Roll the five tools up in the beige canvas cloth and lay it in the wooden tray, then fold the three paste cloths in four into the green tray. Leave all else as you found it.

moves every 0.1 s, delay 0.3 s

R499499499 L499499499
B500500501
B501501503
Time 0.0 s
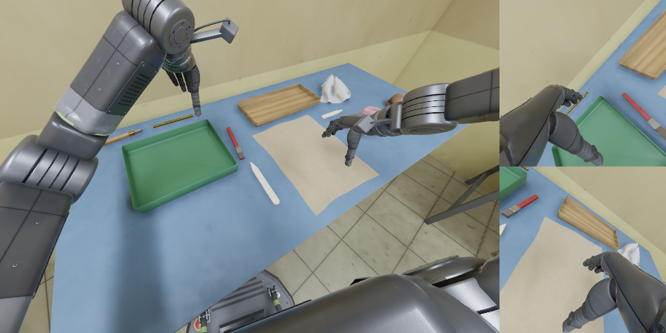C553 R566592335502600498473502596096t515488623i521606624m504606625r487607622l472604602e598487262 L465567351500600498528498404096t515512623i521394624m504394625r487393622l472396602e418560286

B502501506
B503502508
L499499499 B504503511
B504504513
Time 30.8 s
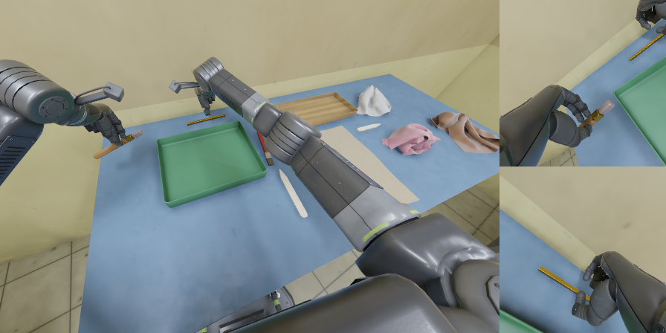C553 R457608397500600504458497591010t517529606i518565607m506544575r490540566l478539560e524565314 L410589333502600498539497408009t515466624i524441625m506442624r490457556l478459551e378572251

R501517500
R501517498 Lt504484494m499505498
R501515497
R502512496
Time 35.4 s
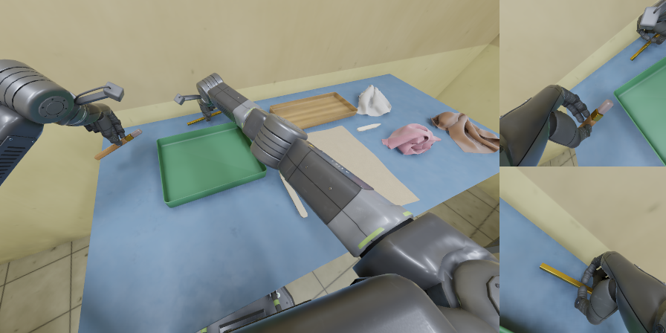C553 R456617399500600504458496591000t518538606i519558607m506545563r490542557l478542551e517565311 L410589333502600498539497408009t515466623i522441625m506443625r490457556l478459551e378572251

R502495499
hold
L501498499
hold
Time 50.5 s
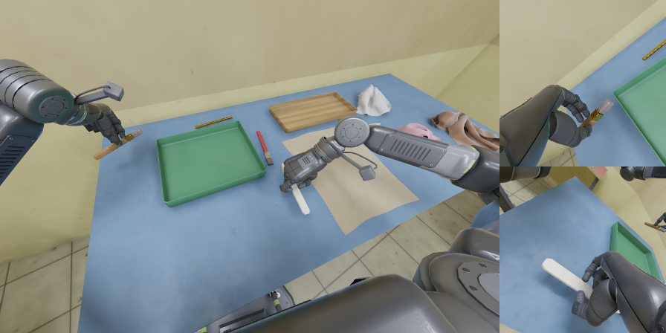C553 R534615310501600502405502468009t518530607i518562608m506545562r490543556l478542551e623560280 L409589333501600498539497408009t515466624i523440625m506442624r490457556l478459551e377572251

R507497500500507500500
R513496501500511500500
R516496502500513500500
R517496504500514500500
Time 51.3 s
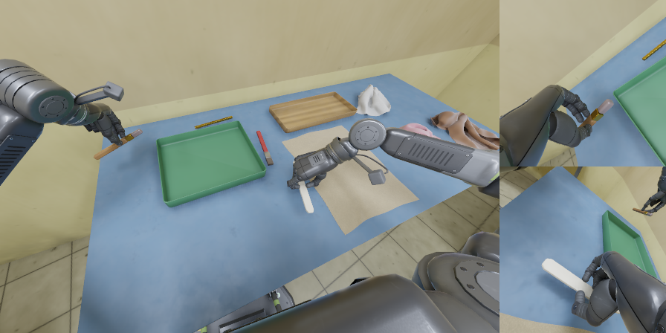C553 R542614312501600501401502490009t518530607i518562608m506545562r490543556l478542551e627555271 L409589333501600498539497408009t515466624i523440625m506442624r490457556l478459551e377572251

R517497502500514500500
R518498502500514500500
R518499503500514500500
R518500502500514500500
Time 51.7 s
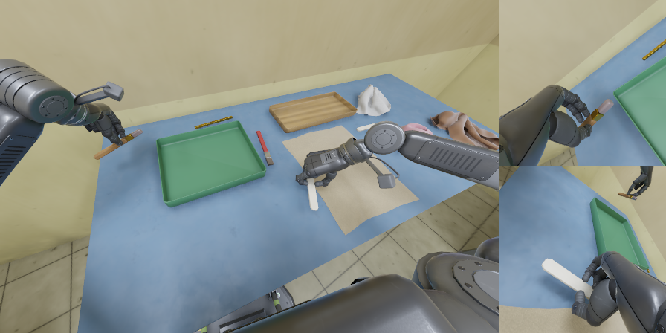C553 R549613314502600501400502509009t518530607i518562608m506545562r490543556l478542551e630550263 L409589333501600498539497408009t515466624i523440625m506442624r490457556l478459551e377572252

R518500502500514500500 Lt501484494
R518500502500514500500
R518499503500514499500
R518499503500514499500
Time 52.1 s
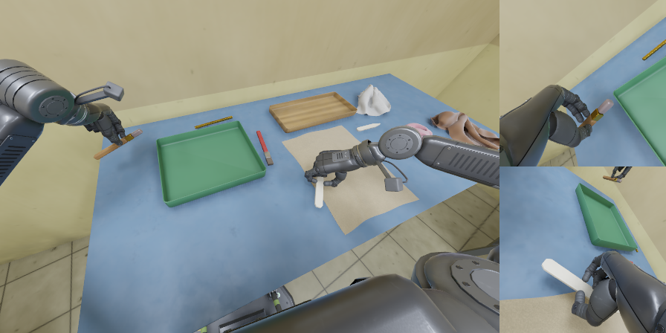C553 R556613316502600501404501528009t518530607i518562608m506545562r490543556l478542551e632544256 L409589333501600498539497408009t515466624i523440625m506442624r490457556l478459551e377572252

R518498502501514500500
R518499502501514500500t499509494i502490495
R518499502500514500500e501493485
R517499502500514500500
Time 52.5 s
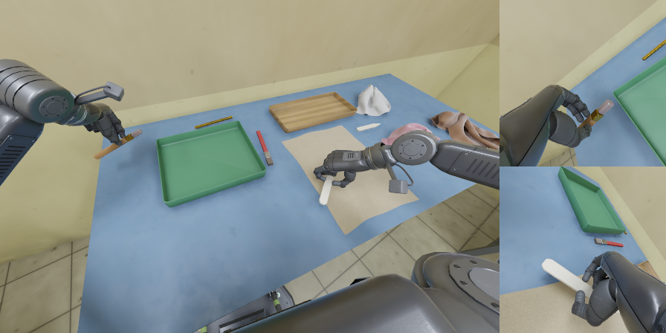C553 R564613317502600501411502546009t518530607i518562608m506545562r490543556l478542551e633540250 L409589333501600498539497408009t514466623i523440625m506442625r490457556l478459551e377572252

R518498503500514500500
R518499503500514499500
R518499504500514499500
R518499503500514500500
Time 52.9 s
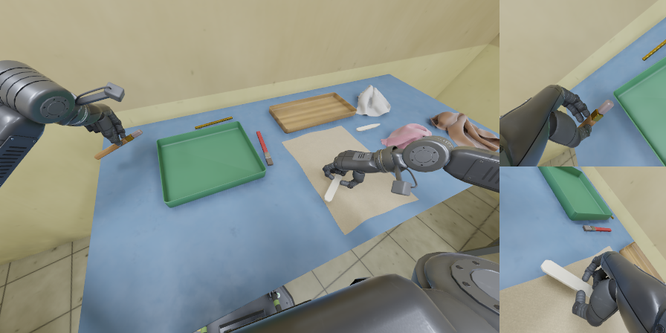C553 R571613319502600500422501562008t518530607i518563609m506545562r490543556l478542551e633537244 L409589334501600498539497408009t514466623i523440625m506442625r490457556l478459551e377572252

R518499503500514500500
R517499503501514500500
R517500502501514500500
R518502502500515500500
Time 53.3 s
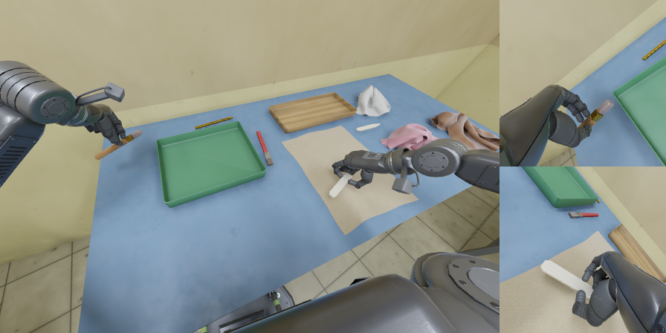C553 R579614321502600499435502576008t518530607i518563609m506545562r490543556l478542551e632534241 L409589334501600498539497408009t514466623i523440625m506442625r490457556l478459551e377572252

R519503502500514499500
R518505502500513499500
R515506501500511500500
R511505500500508500500
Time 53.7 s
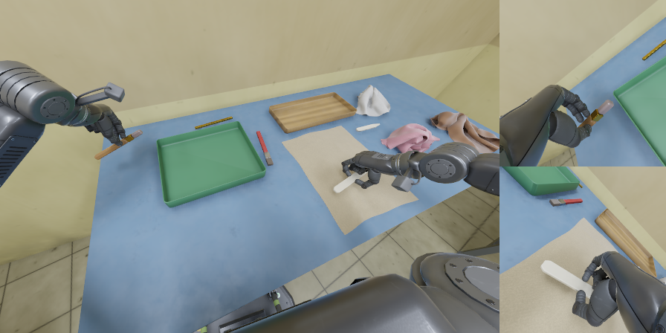C553 R585614322502600499449501586008t517530607i518563609m506545562r490543556l478542551e632531239 L409589334501600498539498408009t514466623i523440625m506442625r490457556l478459551e377572252

R508503500500505500500
hold
R501499500
hold
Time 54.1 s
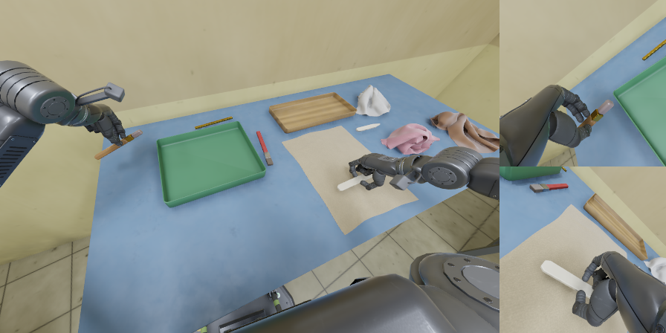C553 R591617323502600499461502592008t517530607i518563609m506545562r490543556l478542551e631530238 L409589334501600498539497408009t514466623i523440625m506442625r490457556l478459551e377572252

hold
R499502500500501500500
R498506500 Lt503484495
R497509500500502500500
R497509500
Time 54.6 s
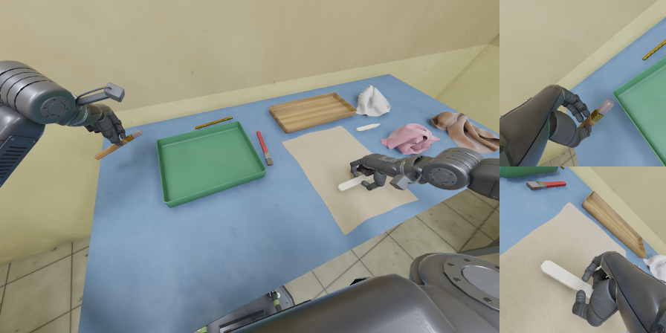C553 R592617323502600499463502593008t517530607i518563609m506545562r490543556l478542551e631530238 L409589334501600498539498408009t514466623i523440625m506442625r490457556l478459551e377572252

R498505500
hold
hold
R499499499
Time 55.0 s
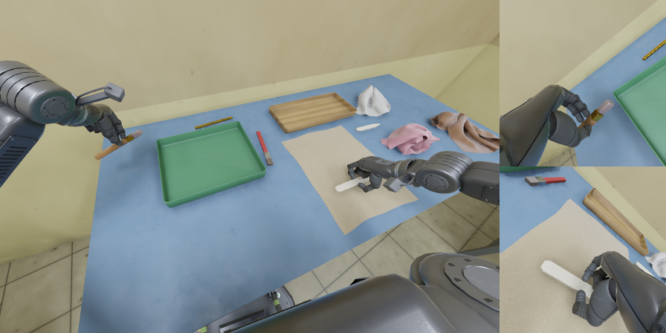C553 R591621323502600499464502593008t517530607i518563609m506545562r490543556l478542551e632532240 L409589334501600498539497408009t515466624i523440625m506442625r490457556l478459551e377572252

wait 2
Rt500504498i501494497
Rt499500500i500499500
Rt500499500i500501500
Rt500498500i500502500
Rt500497501i500503500
Rt500494501i499506500m500499503r500498502l500499502
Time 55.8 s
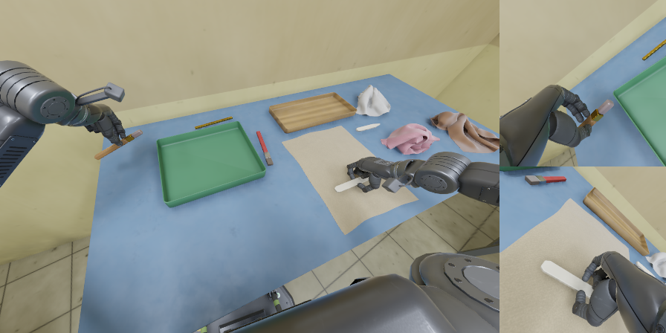C553 R591621323502600499464502593009t517530607i518563609m506545562r490543556l478542551e632532240 L409589334501600498539497408009t515466624i523440625m506442625r490457556l478459551e377572252

Ri499507499m500499506r500499504l500499503
Rt500496499i499505499m500500507r500498507l501497504
Rt500499499m500500506l501499505
Rm500500506r500500504
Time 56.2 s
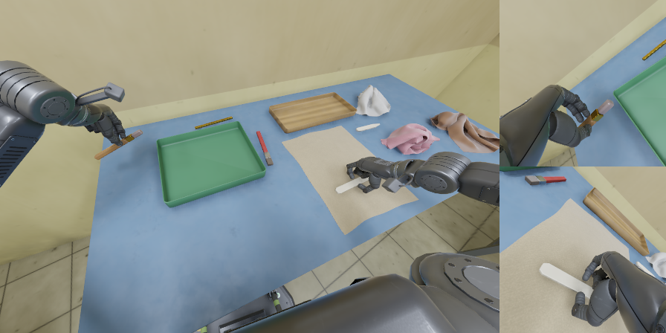C553 R591621323502600499464502593015t517525608i518567609m506544564r490542557l478541552e632532240 L409589334501600498539497408009t515466624i523440625m506442625r490457556l478459551e377572252

Rr500500502l500500503
Rr500500502
Rm500500501l500500502
Rr500500502l501500502
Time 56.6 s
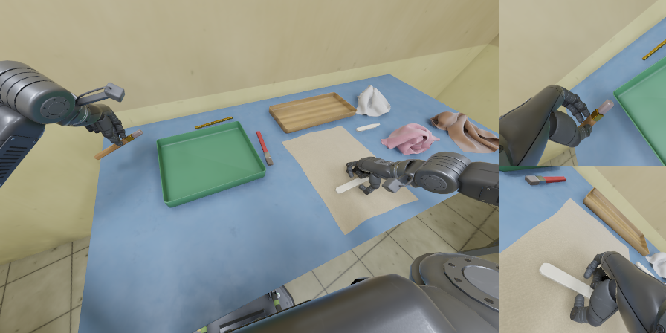C553 R591621323502600499464502593019t517523607i517571608m506544572r490541563l478539557e632532240 L409589334501600498539497408009t515466624i523440625m506442625r490457556l478459551e377572252

Rr500499501
R500497500
R500487500r500499501
R500475501
R499468500
R497470500e498494487
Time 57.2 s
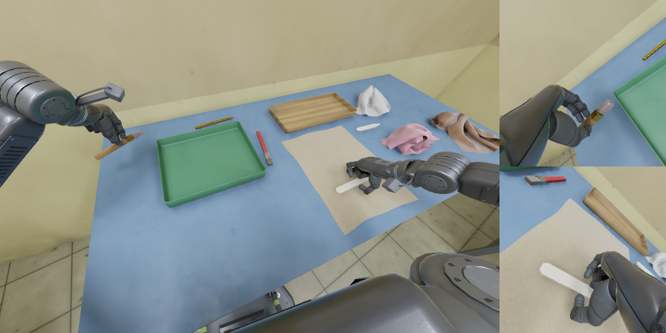C553 R591621323502600499464502593019t517523607i517571608m506544574r490540566l479539560e632531239 L409589334501600498539497408009t515466624i523440625m506442625r490457556l478459551e377572252

R498480499
hold
R500498500
hold
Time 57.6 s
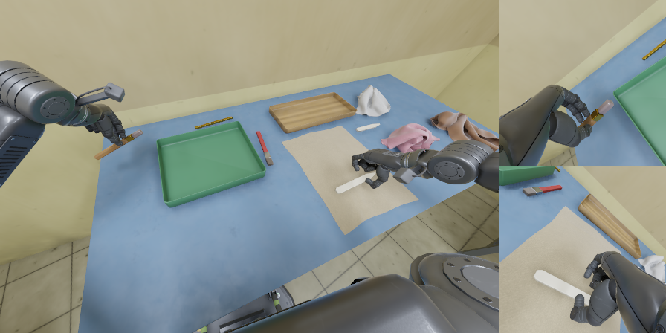C553 R591609323502600499464502593019t517523607i517571608m506544574r490540566l479539560e631528235 L409589334501600498539497408009t515466624i523440625m506442625r490457556l478459551e377572252

hold
hold
R491498505t500503500i500497500
R482497510t500505500i500495500
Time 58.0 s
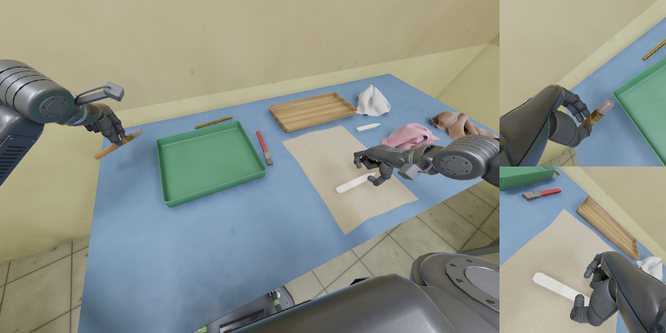C553 R591609323502600499464502593019t517523607i517571608m506544574r490540566l479539560e631528235 L409589333501600498539498408009t515466624i523440625m506442625r490457556l478459551e377572252

R470496517
R464496521i500496500
R459494523500499500500i500498500
R459493522t500501500
R460493522501499500500t500500499i501497499r500500499l500500499
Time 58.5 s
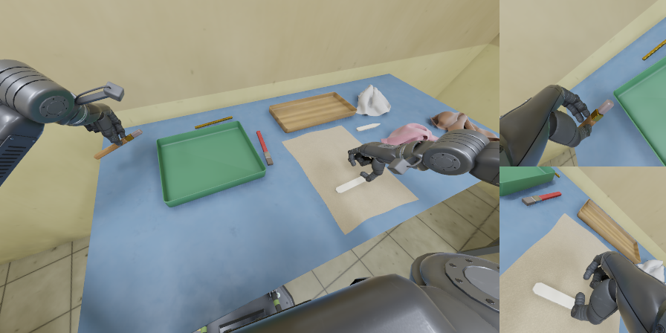C553 R585608327502600499464502593013t517527607i517567608m506544574r490540566l479539560e632531240 L409589333501600498539498408009t515466624i523440625m506442625r490457556l478459551e377572252

R459495522501499500500i500499500l500500499
R459494523t500501499i500497499
R459493523500499500500t500501500i499501500l500500501
R460492523500498500500i500501500r500500501l500500501
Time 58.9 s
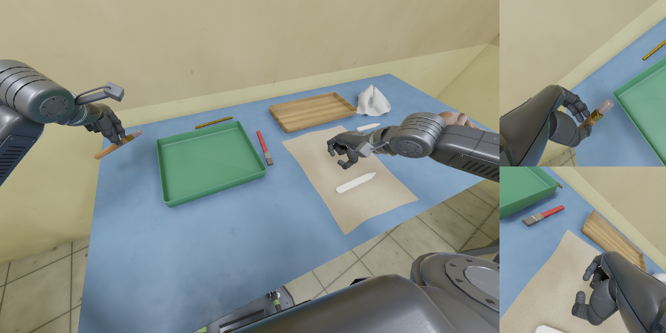C553 R568606337502600499463502593010t517529606i518564608m506544574r490540566l479539559e631546260 L409589333501600498539497408009t515466624i523440625m506442625r490457556l478459551e377572252

R460493522
R459493522
R458494523501499499500e468521544
R458494523
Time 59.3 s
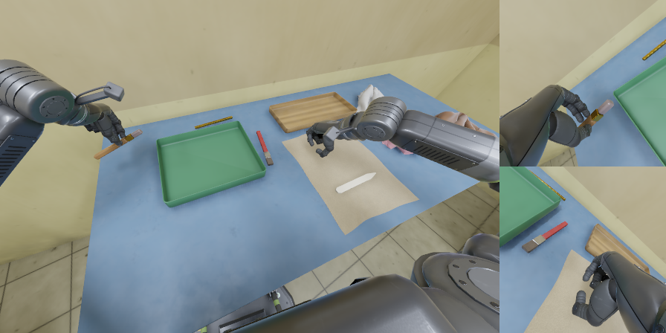C553 R552604347502600499461502592009t517530606i518564608m506544574r490540566l478539560e624559277 L409589333501600498539497408009t515466624i523440625m506442625r490457556l478459551e377572251

R459494522500499500500
R459494521500499500500
R460494522501499500500
R459494523501499500500
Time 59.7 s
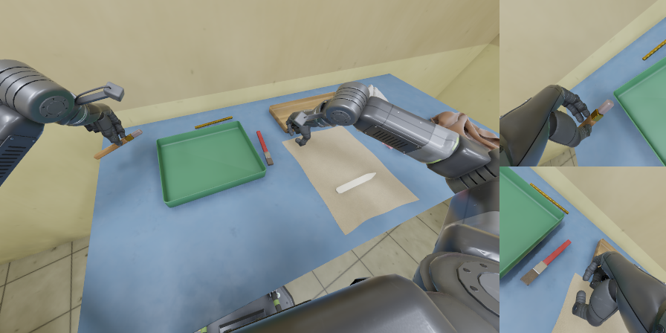C553 R538602355503600499460502592009t517530606i518565608m506544574r490540566l478539560e615565290 L409589333501600498539497408009t515466624i523440625m506442625r490457556l478459551e377572251

R459494524501499500500
R459495523
R459496522501499500500
R460497521
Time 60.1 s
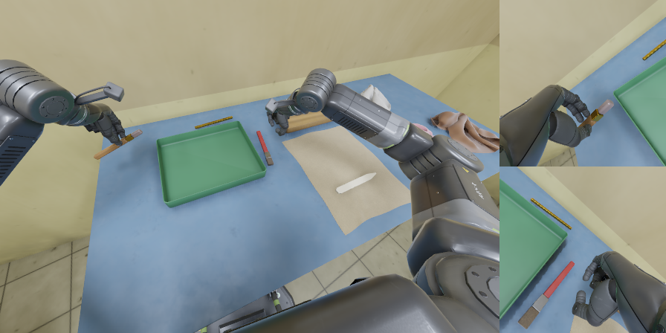C553 R520600365502600499459502591009t517530606i518565608m506544574r490540566l478539560e596570306 L409589333501600498539497408009t515466624i523440625m506442625r490457556l478459551e378572251

R461499521500498501500
R461500521e459495515
R461500522
R461500522501499500500
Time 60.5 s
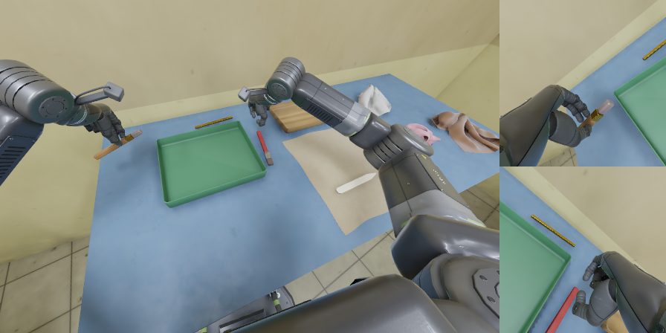C553 R506599373503600499458502591009t517530606i518565608m506544574r490540566l478539560e583570312 L409589333501600498539497408009t515466624i523440625m506442625r490457556l478459551e378572251

R460500521
R459501520501499500500
R458500520
R458501520501499500500
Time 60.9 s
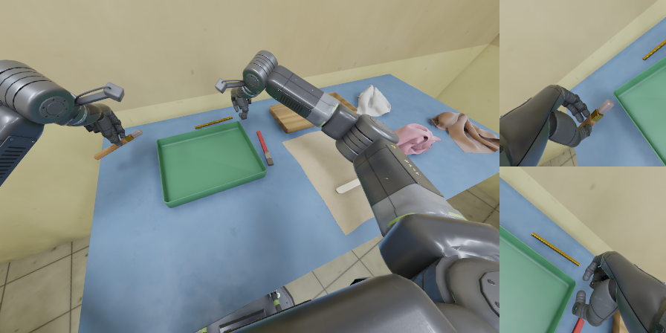C553 R488600383502600498456503590009t517530606i518565608m506544574r490540566l478539560e562568319 L409589333501600498539497408009t515466624i523440625m506442625r490457556l478459551e378572251

R461502520
R470512516
R482523511
R493531505
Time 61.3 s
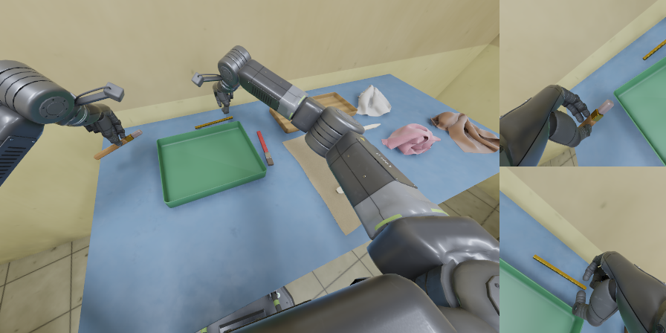C553 R471600392503600498455503589009t517530606i518565608m506544574r490540566l478539560e540563319 L410589333501600498539497408009t515466624i523440625m506442625r490457556l478459551e378572251

R500531502501500501500
R502525500
R502517500
R500508499
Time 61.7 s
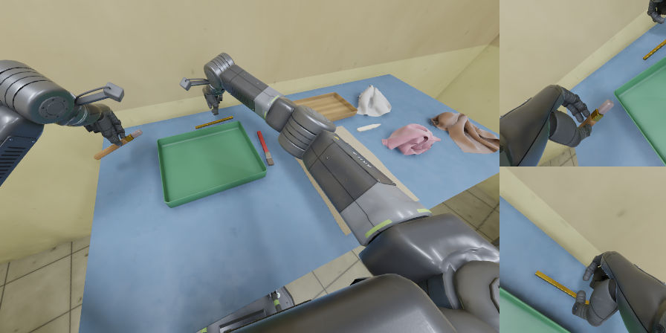C553 R464610396503600498455503589009t517530606i518565608m506544574r490540566l478539560e532566317 L410589333502600498539497408009t515466624i523440625m506442625r490457556l478459551e378572251

hold
hold
hold
hold
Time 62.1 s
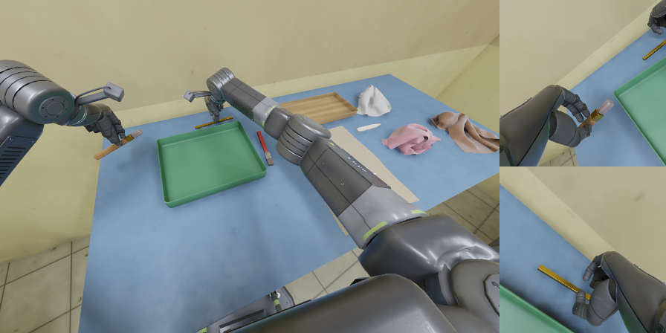C553 R464616396502600499455502589009t517530606i518565608m506544574r490540566l478539560e531568316 L410589333502600498539497408009t515466624i523440625m506442625r490457556l478459551e378572251

hold
R503498499
hold
R503498499
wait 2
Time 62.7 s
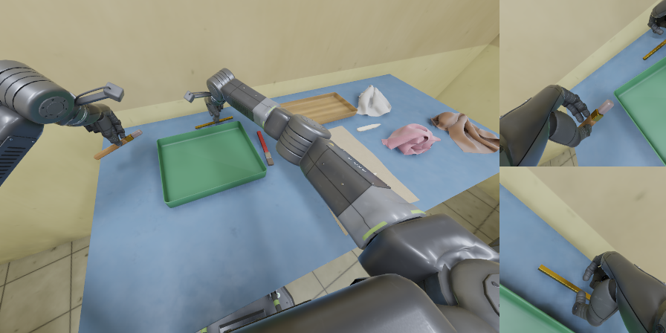C553 R465616396502600499455502589009t517530606i518565608m506544574r490540566l478539560e531568316 L410589333502600498539497408009t515466624i523440625m506442625r490457556l478459551e378572251

R501503499
R502508499501500500500
R502511498
R502511498501500501500
R501510499501500501500
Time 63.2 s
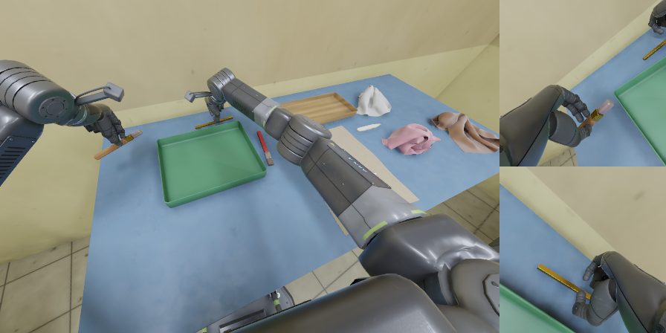C553 R465617396502600499455502589009t517530606i518565608m506544574r490540566l478539560e532569316 L410589333502600498539497408009t515466624i523440625m506442625r490457556l478459551e378572251

R502511499
R501506499
hold
hold
